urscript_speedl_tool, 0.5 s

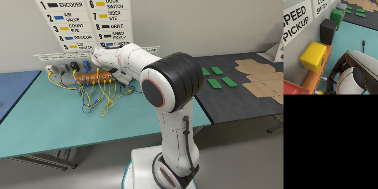R -152 524 587, -34 89 31, 94 31 13, 1, tips 25 50 154, 26 80 156, 9 64 89, -15 61 79, -31 59 72. Base. Head -8 49. Camera 1410, 0 75 66, 100 0 0

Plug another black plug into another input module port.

speedl(in_tool([0.004, 0.001, 0.003, 0.00, 0.00, 0.00]), a=5)
rq_move(255)
set_thumb([0.000, 0.000, 0.000])
set_index([0.000, 0.000, 0.000])
set_middle([0.000, 0.000, 0.000])
set_ring([0.000, 0.000, 0.000])
set_little([0.000, 0.000, 0.000])
set_base([0.000, 0.000, 0.000])
set_head([0.00, 0.00])
